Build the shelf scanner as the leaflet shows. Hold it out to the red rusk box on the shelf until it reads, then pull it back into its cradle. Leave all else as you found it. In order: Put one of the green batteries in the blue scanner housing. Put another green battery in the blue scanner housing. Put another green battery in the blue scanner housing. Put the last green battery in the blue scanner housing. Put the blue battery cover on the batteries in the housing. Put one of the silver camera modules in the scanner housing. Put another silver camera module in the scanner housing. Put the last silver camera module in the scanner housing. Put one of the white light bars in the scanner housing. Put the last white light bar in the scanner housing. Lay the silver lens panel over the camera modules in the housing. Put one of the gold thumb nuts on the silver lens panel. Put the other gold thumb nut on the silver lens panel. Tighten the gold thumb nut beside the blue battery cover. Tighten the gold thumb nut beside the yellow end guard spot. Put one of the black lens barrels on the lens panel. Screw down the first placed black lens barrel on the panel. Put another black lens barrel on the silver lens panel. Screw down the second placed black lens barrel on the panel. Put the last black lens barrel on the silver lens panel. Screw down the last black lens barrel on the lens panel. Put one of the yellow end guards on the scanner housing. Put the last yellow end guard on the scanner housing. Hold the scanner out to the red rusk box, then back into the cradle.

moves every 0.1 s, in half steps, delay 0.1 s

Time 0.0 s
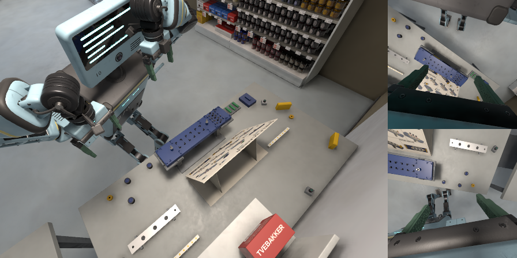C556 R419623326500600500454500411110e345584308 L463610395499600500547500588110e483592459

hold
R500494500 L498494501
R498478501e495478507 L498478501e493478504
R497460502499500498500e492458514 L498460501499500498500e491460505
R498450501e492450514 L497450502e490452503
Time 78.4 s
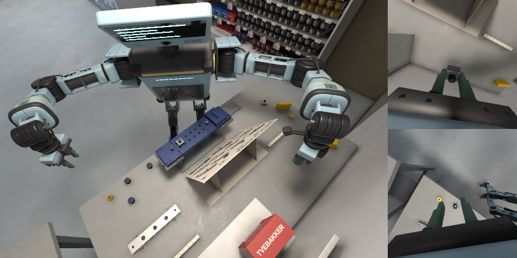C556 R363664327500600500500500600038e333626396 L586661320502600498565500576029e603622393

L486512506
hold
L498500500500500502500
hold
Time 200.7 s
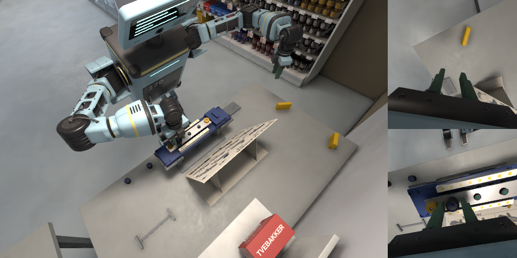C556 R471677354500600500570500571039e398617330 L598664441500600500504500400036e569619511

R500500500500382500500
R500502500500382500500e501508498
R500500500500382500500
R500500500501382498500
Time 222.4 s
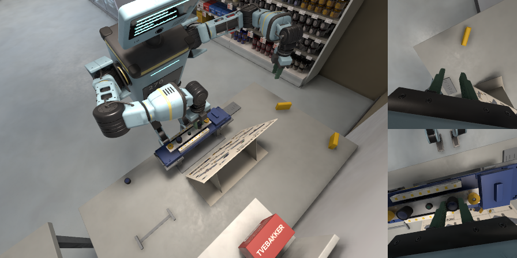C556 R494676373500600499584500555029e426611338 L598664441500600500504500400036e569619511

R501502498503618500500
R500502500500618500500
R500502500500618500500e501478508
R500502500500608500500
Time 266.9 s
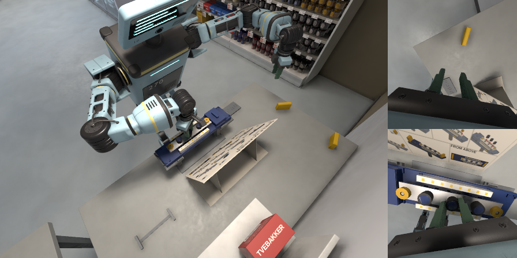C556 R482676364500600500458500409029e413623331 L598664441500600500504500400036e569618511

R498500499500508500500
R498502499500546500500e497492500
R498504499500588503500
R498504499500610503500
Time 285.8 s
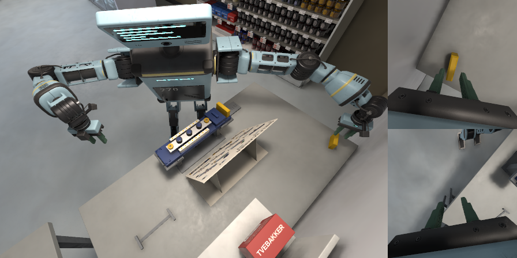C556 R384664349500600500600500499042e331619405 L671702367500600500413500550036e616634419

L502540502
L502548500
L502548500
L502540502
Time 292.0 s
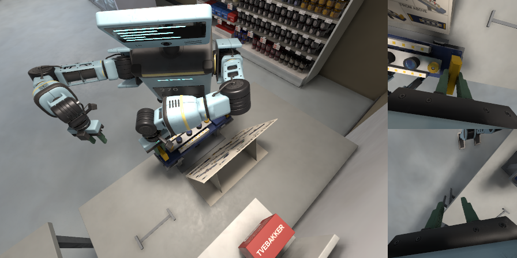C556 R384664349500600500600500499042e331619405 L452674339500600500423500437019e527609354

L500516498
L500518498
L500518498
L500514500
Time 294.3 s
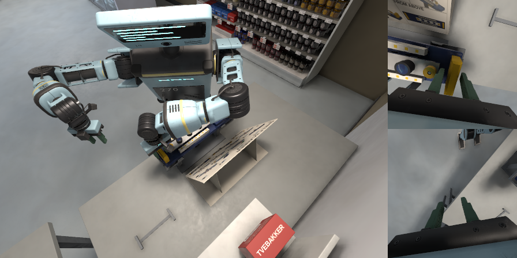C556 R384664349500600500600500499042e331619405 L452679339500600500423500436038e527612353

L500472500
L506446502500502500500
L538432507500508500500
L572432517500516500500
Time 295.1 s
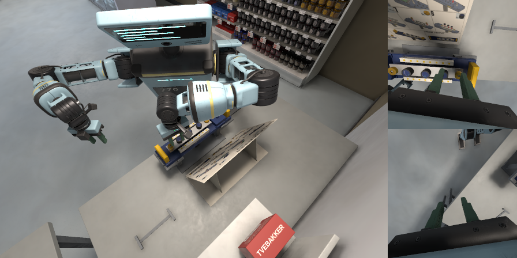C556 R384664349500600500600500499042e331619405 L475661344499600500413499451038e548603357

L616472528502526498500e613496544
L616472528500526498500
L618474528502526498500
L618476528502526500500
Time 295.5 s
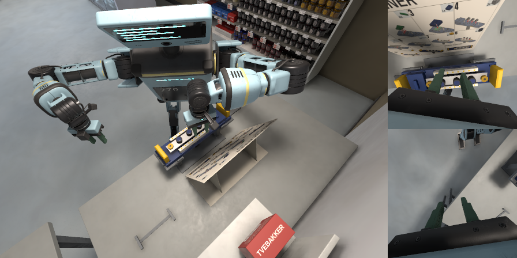C556 R384664349500600500600500499042e331619405 L500654351500600499405500469038e572602367

L620480528502526498500
L621484530502526498500
L617488530502524498500e583532585
L610492528500524498500e573530589
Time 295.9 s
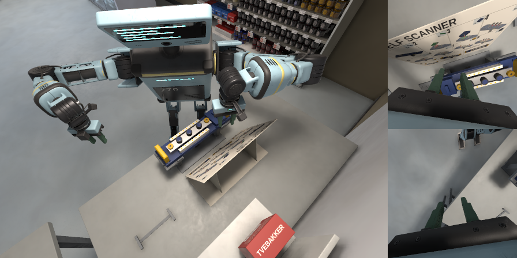C556 R384664349500600500600500499042e331619405 L526650357500600500401500487038e594608382

L592496523500520498500
L568498515502514498500
L536500507502508500500
hold
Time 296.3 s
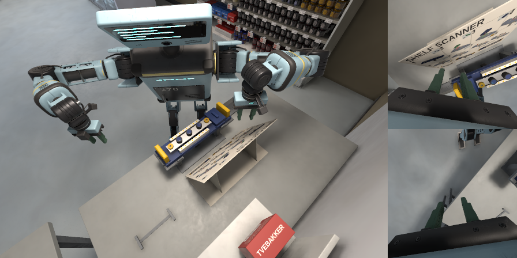C556 R384664350500600500600500499042e331619405 L544649361500600500400500500038e607614398

hold
hold
hold
B499498504
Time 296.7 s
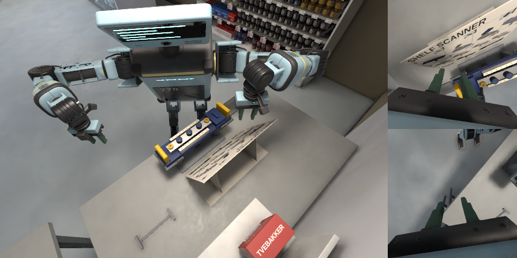C556 R384664349500600500600500498042e331619405 L544649361500600500400500501038e608615400

B497495509
B494491516
B492488523
B491484529
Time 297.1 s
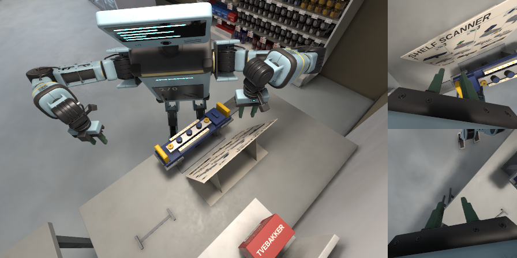C556 R385664348500600500600500502042e330619402 L545649366499600500400499497038e607615404

L500500500 B489481535
B487478541
B486475547
B484472552
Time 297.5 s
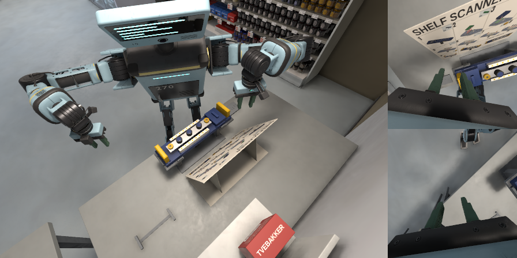C556 R388664344500600500599500513042e328619393 L545649380499600500401499486038e603615424

B483470556
B482467560
B481465564
B480463567
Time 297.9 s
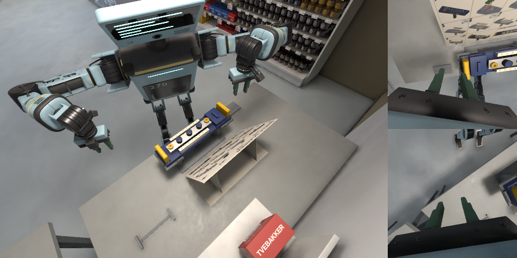C556 R394664339500600500595500530042e327619377 L543649401499600500405499469038e592615453

B479462570
B479461572
B478460573
B478460574
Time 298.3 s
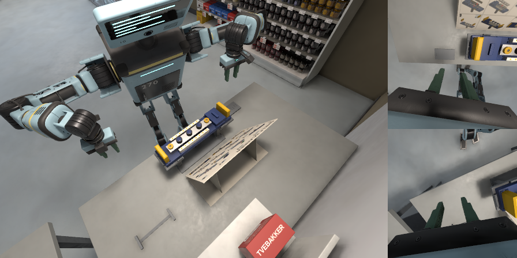C556 R403664334500600500587500550042e329619357 L534649426500600499414499450038e572615487

B478460574
B478460574
B479460572
B479461571
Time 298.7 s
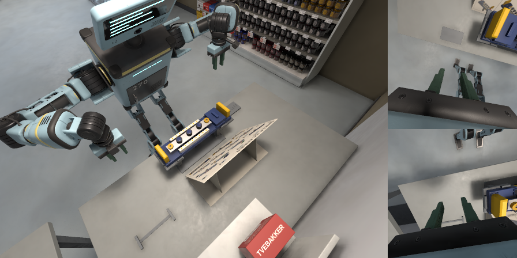C556 R413664331500600500573500568042e335619336 L520649450500600499427499432038e544615518

B480462569
B480464566
B481466563
B482469559
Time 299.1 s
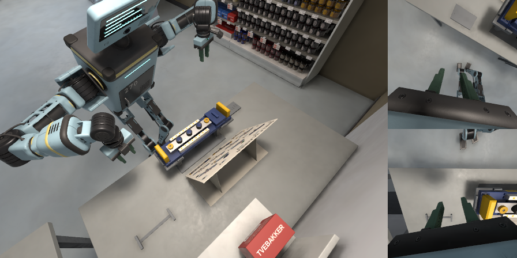C556 R422664330500600500558500582042e346619319 L503649469500600499443499418038e511615540

B484471554
B485473549
B486476544
B488479539
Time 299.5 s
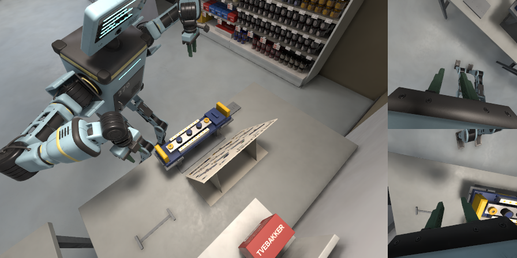C556 R430664330500600500544500590042e356619307 L487649480500600499456500410038e483615553

B490483533
B492486526
B493490520
B495493514
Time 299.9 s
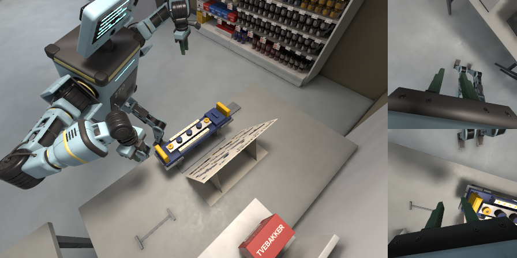C556 R434664331500600500535500594042e364619301 L477649486500600499465500406038e464615558

B498496507
hold
hold
hold
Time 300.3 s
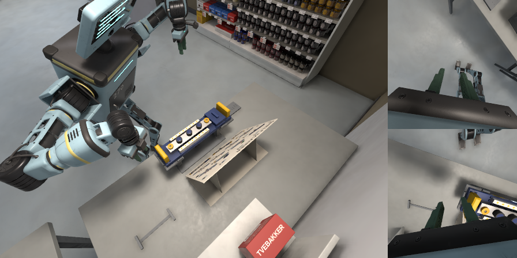C556 R435664331500600500534500594042e366619299 L475649487500600500467500406038e459615559

hold
hold
hold
hold
R515498524499500492519
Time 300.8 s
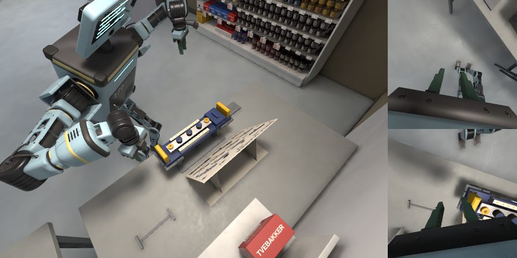C556 R435664331500600500534500594042e366619299 L475649487500600500467500406038e459615559

R530498553500500483500
R546496581500500477500
R557494599500500470500
R562494607499500468500e568470518
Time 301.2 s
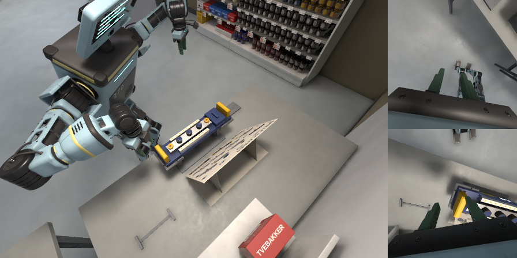C556 R441664342511599500534497594061e371617300 L475649487500600500467500406038e459615559

R563494609500500466500e575470524
R562492607500500466500e581474530
R561494606499500467500e588474538
R564506600492506465500e604474554
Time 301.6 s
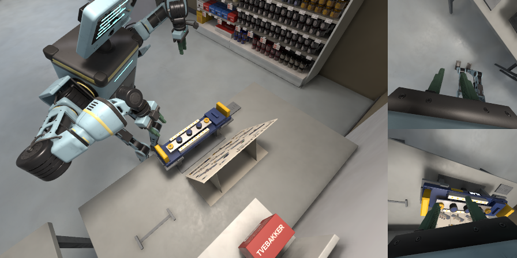C556 R454662365535594499532490594061e387612305 L475649487500600500467500406038e460615559

R565524592483516464500e626480578
R559548564471528461500e638502599
R553568536462540460500e640526618
R544582510455546459500
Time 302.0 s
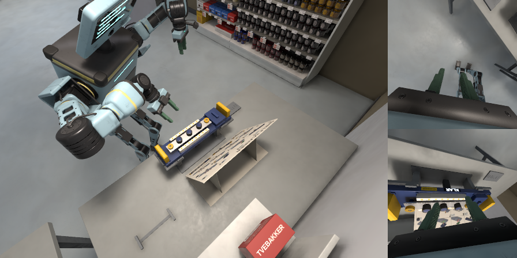C556 R467668383557580481540493591061e413608321 L475649487500600500467500406038e459615559

R535586492452548456500
R527582486454544455500e587566643
R521574486457536456500e565556645
R516556490465526462500e541548615
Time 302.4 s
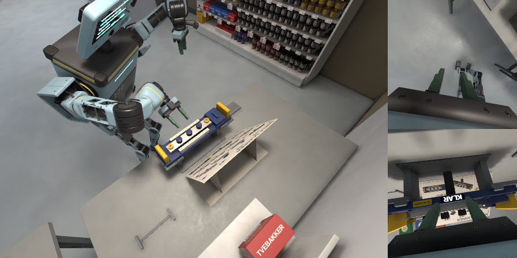C556 R476686383563548439568503573061e437621350 L475649487500600500467500406038e460615559

R510538492475516473500e523534587
R506518494486508484500e511512554
R503506497e503502526
hold
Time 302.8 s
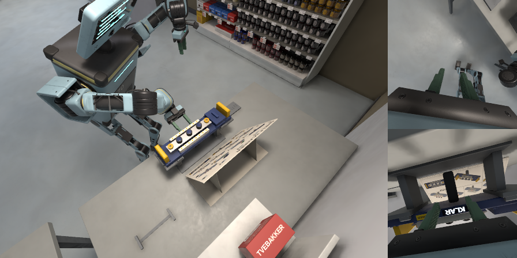C556 R478694382562521424578501563061e443628370 L475649487500600500467500406038e460615559

hold
R518502479491500493500
R536502457482500485500
R546500443479500484500
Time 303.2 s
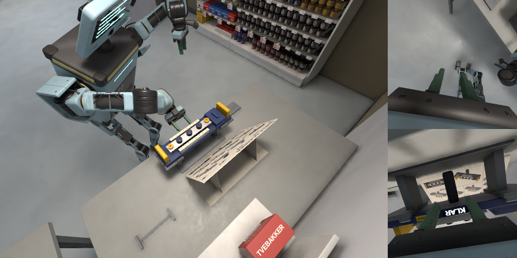C556 R480695380562517423578500563061e443628371 L475649487500600500467500406038e459615559

R549498440482500485500
R546496443488500490500
R538496452494500496500
R525492468497500499500
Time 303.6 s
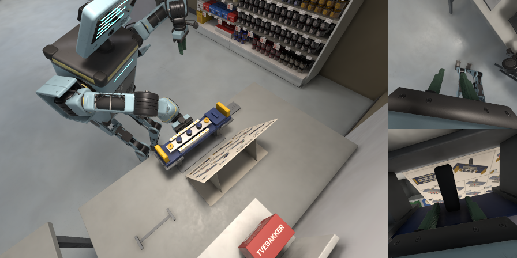C556 R490694367562500422578500562061e443631370 L475649487500600500467500406038e459615559

R513492483
hold
R502498499
hold
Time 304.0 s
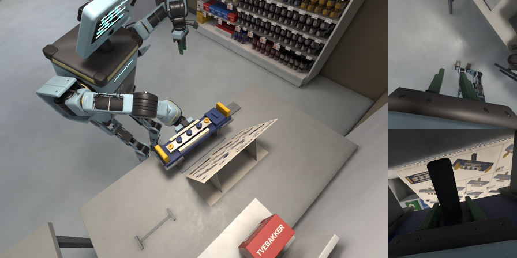C556 R493693363562499422578501562061e443629367 L475649487500600500467500406038e459615559

hold
R500500500500500500460
R500500500500500500460
R500500500500500500460
R500500500500500500460
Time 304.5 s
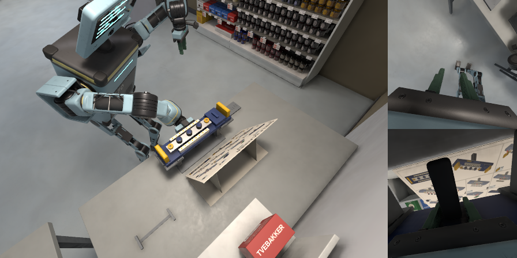C556 R494693363562499422578501562042e443629367 L475649487500600500467500406038e459615559

R500500500500500500490
R500500500500500500490
R500496500500500500490
R500478500
R499454498503500501500
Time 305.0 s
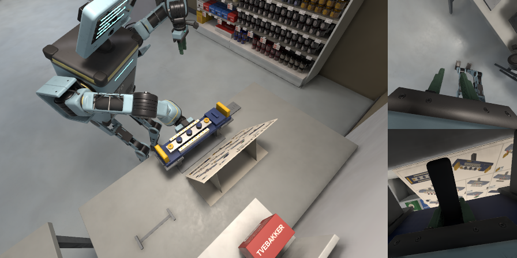C556 R494693363563499422578501563034e443629367 L475649487500600500467500406038e459615559

R498418488512500509500
R494394479522498520500
R493390469534498530500
R491400463544498535500
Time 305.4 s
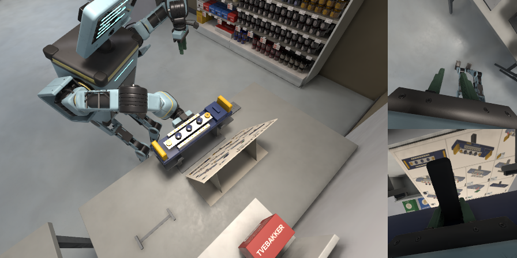C556 R493676360563516424577503564034e439613359 L475649487500600499467499406038e459615559

R488408462547496536500e399424377
R486410462545494537500e397472373
R486418454546496539500
R485426446546496539500
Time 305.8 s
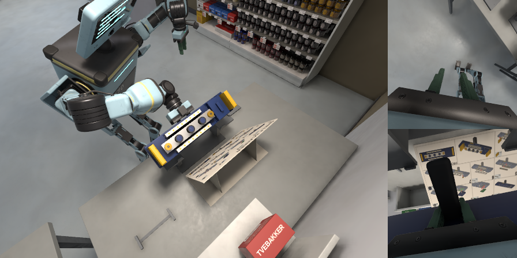C556 R490658351553559439573504568034e418596333 L475649487500600500467500406038e459615559

R484436442543496538500
R480446439541496538500
R480454433540496541500
R481460428540496541500
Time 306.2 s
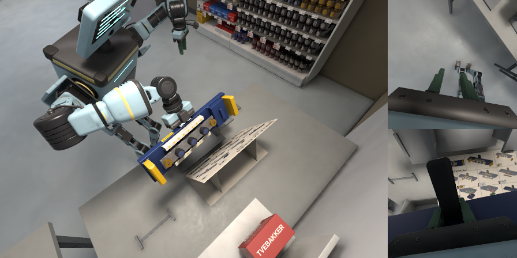C556 R486646338530589467569503572034e403595320 L475649487500600500467500406038e459615559

R481466430538496540500
R483470436534496537500e526510512
R486470443529496532500e534506524
R486472450525498527500e538508529
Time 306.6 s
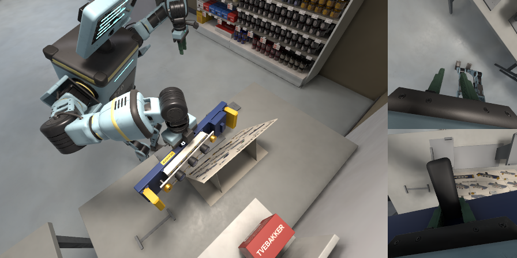C556 R482640323501600497565502576034e405599319 L475649487500600500467500406038e459615559

R486476456521498524500e546512534
R492480465517498517500e548508538
R496486476510498511500
R498490488502500506500
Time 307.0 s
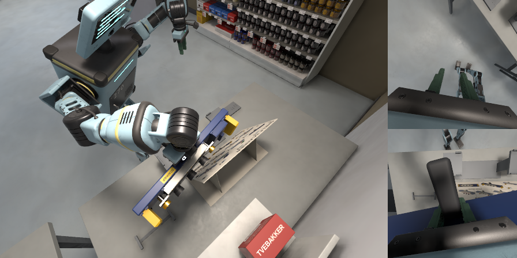C556 R479637315484598514562499578034e415602326 L475649487500600500467500406038e459615559

hold
R500492500
hold
R501494502
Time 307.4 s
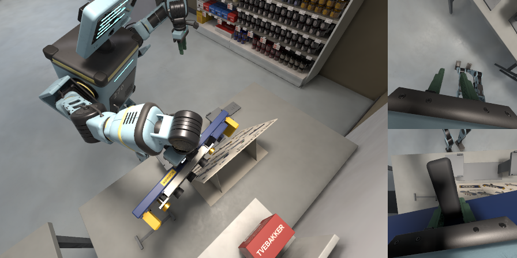C556 R479636314481597515562500578034e418603329 L475649487500600500467500406038e459615559

R503498509493502492500
R507500521486502486500
R510504533479502478500
R511508543475502471500
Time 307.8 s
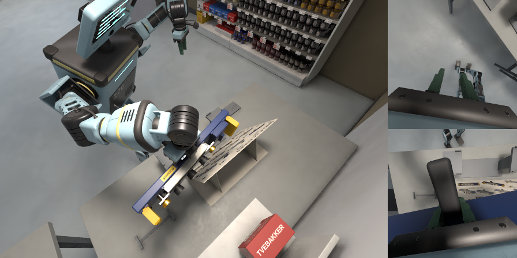C556 R480638317487599508564502577034e414601326 L475649487500600500467500406038e459615559

R514512552470504468500
R517514560466504463500
R519518565464504460500
R519518572460504455500
